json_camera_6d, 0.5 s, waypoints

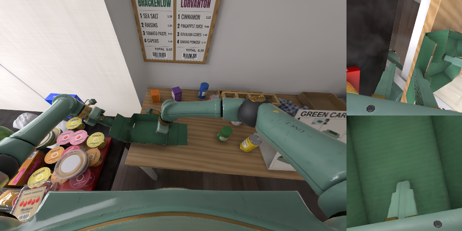R -85 85 645, -37 52 77, 6 -81 58, 0. L -329 49 630, 65 47 59, 75 -35 -56, 30. Base. Head 0 54. Camera 590, 0 -58 -81
{"right": {"position": [-0.085, 0.085, 0.645], "rotation": [-0.928, -0.258, -0.267, 0.061, -0.815, 0.577], "gripper": 0.000}, "left": {"position": [-0.329, 0.049, 0.630], "rotation": [0.057, -0.811, 0.583, 0.755, -0.347, -0.557], "gripper": 0.030}, "base": [0.000, 0.000, 0.000], "head": [-0.001, 0.948]}

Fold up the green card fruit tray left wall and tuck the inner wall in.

{"right": {"position": [-0.085, 0.090, 0.652], "rotation": [-0.930, -0.257, -0.264, 0.060, -0.812, 0.580], "gripper": 0.000}, "left": {"position": [-0.299, 0.051, 0.633], "rotation": [0.058, -0.812, 0.581, 0.598, -0.438, -0.672], "gripper": 0.044}, "base": [0.000, 0.000, 0.000], "head": [-0.001, 0.947]}
